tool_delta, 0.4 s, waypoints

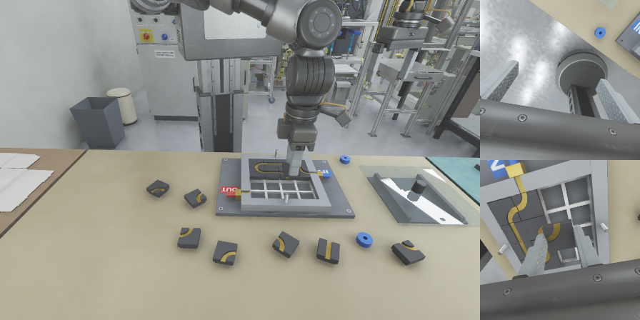R 132 328 453, 0 100 0, -2 0 -100, 38. L 418 174 675, 0 100 0, -94 0 -33, 110. Base. Camera 1265, 1 57 82, 100 -2 0

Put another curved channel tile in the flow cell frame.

R502499508500500499489 L500501500 B500500500
